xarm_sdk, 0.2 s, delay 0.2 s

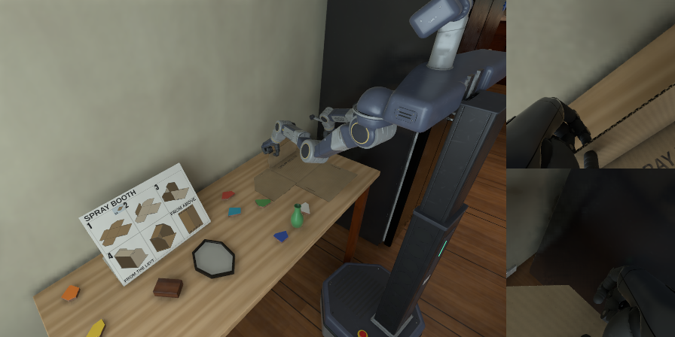R 620 -286 8, -6 22 -97, 27 -94 -23, 25, tips 16 19 106, 16 75 107, 6 44 75, -10 40 66, -21 39 60. L 680 91 68, -10 -3 -99, -99 -13 11, 0, tips 18 -36 104, 20 -51 105, 6 -46 60, -10 -43 56, -22 -42 51. Base. Camera -313 928 946, 66 -46 -59, -61 -79 -7
right.set_servo_cartesian([620.2, -286.3, 8.1, -167.0, -0.1, 16.2])
right.set_gripper_position(221)
right.move_thumb(16.4, 19.1, 106.5)
right.move_index(16.4, 74.6, 107.4)
right.move_middle(6.2, 43.6, 74.7)
right.move_ring(-9.6, 40.4, 66.4)
right.move_little(-21.2, 39.0, 59.9)
left.set_servo_cartesian([679.7, 90.8, 67.7, 173.9, -0.8, -82.3])
left.set_gripper_position(0)
left.move_thumb(17.6, -36.2, 104.3)
left.move_index(19.6, -51.0, 104.7)
left.move_middle(6.4, -46.1, 60.3)
left.move_ring(-10.1, -43.1, 56.2)
left.move_little(-22.3, -41.6, 51.1)
base.move(0.0, 0.0, 0.0)

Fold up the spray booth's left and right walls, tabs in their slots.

right.set_servo_cartesian([623.2, -286.3, 5.3, -166.9, 0.0, 16.2])
right.set_gripper_position(222)
right.move_thumb(16.5, 19.0, 106.5)
right.move_index(16.4, 74.5, 107.3)
right.move_middle(5.9, 43.6, 74.5)
right.move_ring(-9.6, 40.5, 66.6)
right.move_little(-20.9, 39.8, 59.4)
left.set_servo_cartesian([670.7, 91.6, 45.1, 172.5, -0.2, -82.0])
left.move_thumb(20.7, -53.4, 96.0)
left.move_index(22.7, -37.7, 98.0)
left.move_middle(6.4, -45.0, 62.9)
left.move_ring(-10.2, -43.3, 56.0)
left.move_little(-21.9, -41.6, 51.0)
base.move(-0.1, -0.1, 0.0)
